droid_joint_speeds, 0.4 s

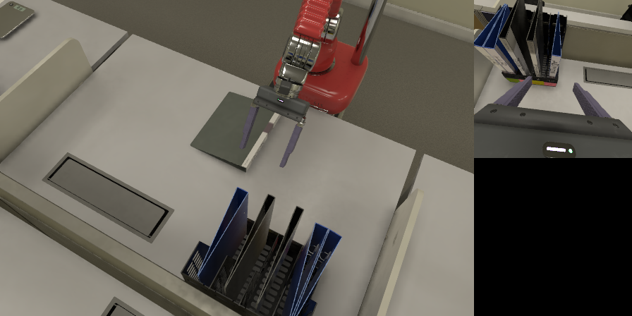R joints -9 7 105 -12 29 18, 664 79 335, 64 1 -77, 0 -100 -1, 108. Camera 1155 269 1171, -45 -25 -86, -48 88 0

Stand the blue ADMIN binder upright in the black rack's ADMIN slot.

[-0.02, -0.15, 0.17, -0.04, -0.01, 0.05, 0.00]
